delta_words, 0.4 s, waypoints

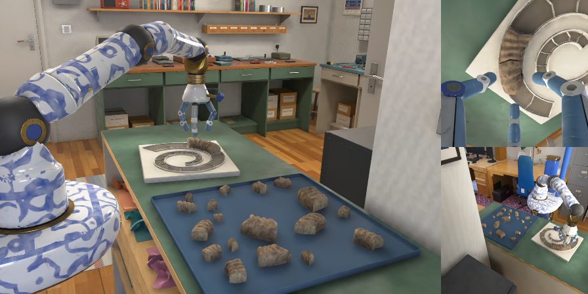R -72 357 1247, 0 100 -1, -89 0 -46, 63, tips 0 -40 146, 34 20 147, -34 20 147. Base. Camera 441, 1 32 95, 100 -2 0

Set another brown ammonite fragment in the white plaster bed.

R right 47 up 2 near 144 cw 16 open 1t500500500i500500500m500500500 B500500500
